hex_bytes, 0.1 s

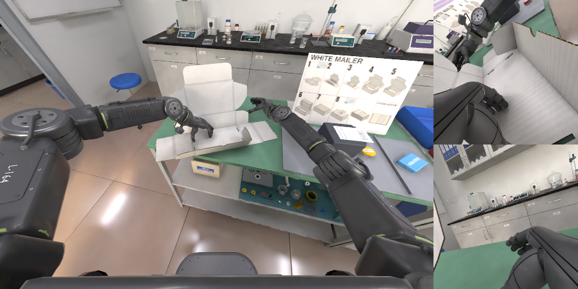R 170 422 645, -81 44 40, 37 -16 92, 81, tips 13 -10 103, 18 89 104, 4 90 105, -11 90 102, -23 87 86. L -65 457 451, 0 100 1, -93 1 -38, 63, tips 12 -2 105, 17 -76 106, 3 -79 105, -10 -80 102, -23 -79 90. Base. Head 0 48. Camera 1272, 0 74 67, 100 0 0

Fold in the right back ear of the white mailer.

80080080080080080000F800800800800800800800800800800800800800800800800800800800800800339800800800800800800800800800800800800800800800800800800800800
